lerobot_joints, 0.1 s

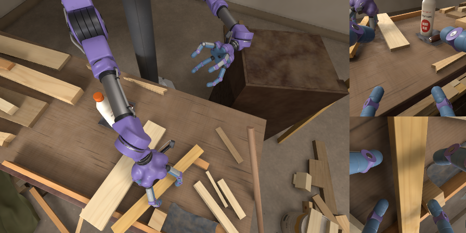R joints 56 -2 25 22 -62 41, 876 -211 800, 46 10 -88, 81 -45 37, 110, tips 0 -65 179, 65 0 179, 0 65 179, -65 -1 179. L joints -7 24 98 130 -85 69, 497 149 902, 26 -95 -15, -69 -29 66, 136, tips 0 77 179, 78 0 178, 0 -78 179, -78 0 179. Camera 922 -193 1500, -38 19 -90, 40 92 3
{"right_j1.pos": 55.7, "right_j2.pos": -1.6, "right_j3.pos": 24.9, "right_j4.pos": 22.3, "right_j5.pos": -62.3, "right_j6.pos": 41.0, "right_grip.pos": 57, "right_thumb_x.pos": 0.0, "right_thumb_y.pos": -64.7, "right_thumb_z.pos": 178.9, "right_index_x.pos": 64.7, "right_index_y.pos": 0.1, "right_index_z.pos": 178.8, "right_middle_x.pos": 0.1, "right_middle_y.pos": 65.4, "right_middle_z.pos": 178.5, "right_ring_x.pos": -64.5, "right_ring_y.pos": -0.6, "right_ring_z.pos": 179.2, "left_j1.pos": -7.4, "left_j2.pos": 24.3, "left_j3.pos": 97.5, "left_j4.pos": 129.8, "left_j5.pos": -85.0, "left_j6.pos": 69.0, "left_grip.pos": 69, "left_thumb_x.pos": 0.0, "left_thumb_y.pos": 77.3, "left_thumb_z.pos": 178.6, "left_index_x.pos": 77.9, "left_index_y.pos": 0.0, "left_index_z.pos": 178.4, "left_middle_x.pos": 0.3, "left_middle_y.pos": -78.1, "left_middle_z.pos": 178.9, "left_ring_x.pos": -77.8, "left_ring_y.pos": 0.2, "left_ring_z.pos": 178.6}

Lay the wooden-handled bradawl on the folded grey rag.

{"right_j1.pos": 54.9, "right_j2.pos": -1.5, "right_j3.pos": 26.7, "right_j4.pos": 22.6, "right_j5.pos": -63.6, "right_j6.pos": 41.4, "right_grip.pos": 57, "right_thumb_x.pos": 0.0, "right_thumb_y.pos": -64.9, "right_thumb_z.pos": 178.7, "right_index_x.pos": 65.0, "right_index_y.pos": -0.1, "right_index_z.pos": 178.8, "right_middle_x.pos": 0.0, "right_middle_y.pos": 65.6, "right_middle_z.pos": 178.8, "right_ring_x.pos": -64.8, "right_ring_y.pos": -0.9, "right_ring_z.pos": 178.7, "left_j1.pos": -7.4, "left_j2.pos": 24.3, "left_j3.pos": 97.5, "left_j4.pos": 129.7, "left_j5.pos": -85.0, "left_j6.pos": 69.0, "left_grip.pos": 69, "left_thumb_x.pos": 0.0, "left_thumb_y.pos": 77.5, "left_thumb_z.pos": 178.3, "left_index_x.pos": 77.5, "left_index_y.pos": 0.1, "left_index_z.pos": 178.4, "left_middle_x.pos": 0.5, "left_middle_y.pos": -78.5, "left_middle_z.pos": 178.7, "left_ring_x.pos": -78.6, "left_ring_y.pos": 0.4, "left_ring_z.pos": 178.4}
